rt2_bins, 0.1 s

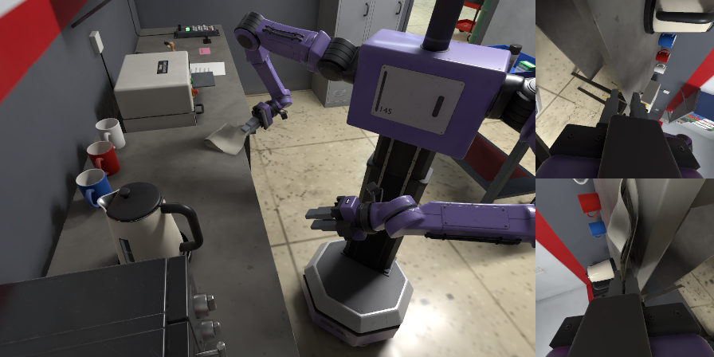R 139 -545 936, 94 -19 -28, -27 6 -96, 8. L 468 -93 1015, 7 -86 -50, 4 -50 86, 24. Camera 977 100 1613, -63 -41 -66, -55 84 0

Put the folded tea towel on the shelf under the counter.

0 121 130 133 128 131 130 255 128 128 128 128 128 128 190
